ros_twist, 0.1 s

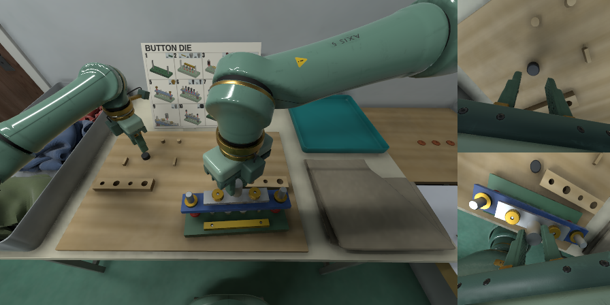R 359 -17 171, 0 0 -100, 62 -78 0, 24. L 557 282 79, 0 0 -100, -66 -76 0, 40. Base. Head 0 50. Camera 172 0 498, 64 0 -77, 0 -100 0

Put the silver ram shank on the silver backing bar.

right_twist: {linear: {x: -0.001, y: 0.004, z: -0.022}, angular: {x: 0.00, y: 0.00, z: 0.00}}
right_gripper: {position: 0.000}
left_twist: {linear: {x: 0.000, y: 0.000, z: 0.000}, angular: {x: 0.00, y: 0.00, z: 0.00}}
left_gripper: {position: 0.040}
cmd_vel: {linear: {x: 0.000, y: 0.000}, angular: {z: 0.00}}
head: {pan: 0.00, tilt: 0.00}
